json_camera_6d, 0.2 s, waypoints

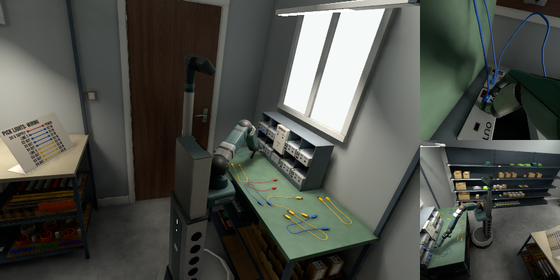R 447 88 1953, 77 39 50, -29 -48 83, 3, tips 18 34 125, 16 58 126, 6 45 63. Base. Camera 918, 10 -91 -41
{"arm": {"position": [0.447, 0.088, 1.953], "rotation": [-0.559, 0.789, 0.253, -0.295, -0.475, 0.829], "gripper": 0.003, "thumb": [0.018, 0.034, 0.125], "index": [0.016, 0.058, 0.126], "middle": [0.006, 0.045, 0.063]}, "base": [0.000, 0.000, 0.000]}

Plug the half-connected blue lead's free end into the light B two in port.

{"arm": {"position": [0.448, 0.088, 1.953], "rotation": [-0.559, 0.789, 0.253, -0.296, -0.476, 0.828], "gripper": 0.000, "thumb": [0.019, 0.056, 0.117], "index": [0.020, 0.038, 0.117], "middle": [0.006, 0.044, 0.063]}, "base": [0.000, 0.000, 0.000]}
